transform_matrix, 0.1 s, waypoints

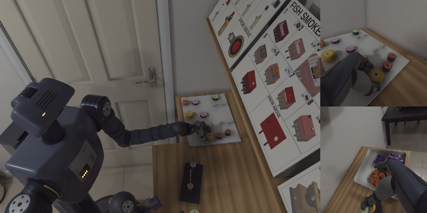R 540 -147 1177, 57 51 -64, 44 -85 -28, 96, tips 15 -12 123, 21 106 124, 4 106 125, -13 107 122, -28 104 102. L 532 455 880, 63 -4 -78, -6 -100 0, 23, tips 15 -20 124, 15 -73 125, 6 -43 72, -10 -40 63, -21 -39 57. Base. Camera 594 -372 1967, -25 65 -72, 96 28 -8
right matrix: 0.690 0.444 0.571 0.540 0.124 -0.850 0.512 -0.147 0.713 -0.282 -0.642 1.177; gripper: 0.096; thumb: 0.015 -0.012 0.123; index: 0.021 0.106 0.124; middle: 0.004 0.106 0.125; ring: -0.013 0.107 0.122; little: -0.028 0.104 0.102
left matrix: 0.778 -0.062 0.626 0.532 -0.048 -0.998 -0.040 0.455 0.627 0.001 -0.779 0.880; gripper: 0.023; thumb: 0.015 -0.020 0.124; index: 0.015 -0.073 0.125; middle: 0.006 -0.043 0.072; ring: -0.010 -0.040 0.063; little: -0.021 -0.039 0.057
base: 0.000 0.000 0.000

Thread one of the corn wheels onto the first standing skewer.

right matrix: 0.690 0.445 0.571 0.540 0.124 -0.850 0.512 -0.148 0.713 -0.282 -0.642 1.177
left matrix: 0.779 -0.063 0.624 0.534 -0.048 -0.998 -0.042 0.453 0.626 0.003 -0.780 0.931; gripper: 0.009; thumb: 0.016 -0.037 0.121; index: 0.017 -0.057 0.122; middle: 0.006 -0.043 0.067; ring: -0.010 -0.040 0.059; little: -0.021 -0.040 0.054
